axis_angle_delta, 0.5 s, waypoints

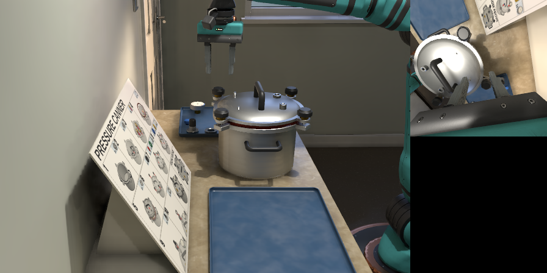R 674 -30 1124, 0 0 -100, 97 -23 0, 47. Camera 820 1115 1439, -9 -91 -40, -100 9 0

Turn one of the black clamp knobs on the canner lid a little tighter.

position: -0.6 -6.6 -2.3; rotation: -0.01 0.00 1.00 25.6
